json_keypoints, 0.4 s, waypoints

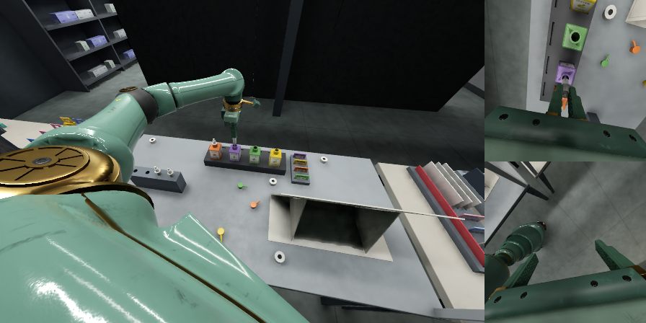R 200 -583 439, 0 0 -100, 0 -100 0, 110. L 505 420 195, -1 1 -100, -87 -50 0, 12. Base. Head 39 49. Camera 106 50 634, 51 42 -75, 63 -77 0
{"right": {"points": [200.0, -583.3, 559.0, 199.7, -518.4, 438.9, 199.7, -648.4, 439.0]}, "left": {"points": [505.4, 419.1, 315.4, 490.8, 412.0, 195.4, 518.3, 427.9, 195.3]}, "base": [0.0, 0.0, 0.000], "head": [0.686, 0.851]}

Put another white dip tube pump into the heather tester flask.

{"right": {"points": [199.5, -583.0, 559.1, 199.4, -518.2, 439.0, 199.5, -648.2, 439.2]}, "left": {"points": [504.2, 419.0, 271.4, 495.3, 415.0, 151.4, 512.6, 425.1, 151.4]}, "base": [0.0, 0.1, 0.000], "head": [0.685, 0.850]}
